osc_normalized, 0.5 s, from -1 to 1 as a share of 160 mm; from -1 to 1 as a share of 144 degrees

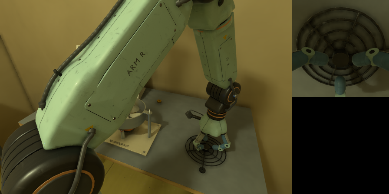R 390 -231 24, 0 1 -100, 77 -63 0, 39, tips 0 -28 132, 24 14 132, -24 13 132. Base. Camera -113 -190 526, 78 34 -53, 39 -92 0

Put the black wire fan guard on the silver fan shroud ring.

[0.003, 0.001, -0.063, 0.000, 0.000, 0.000, 0.44, 0.000, 0.000, 0.000, 0.000, 0.000, 0.000, 0.000, 0.000, 0.000, 0.000, 0.000, 0.000]
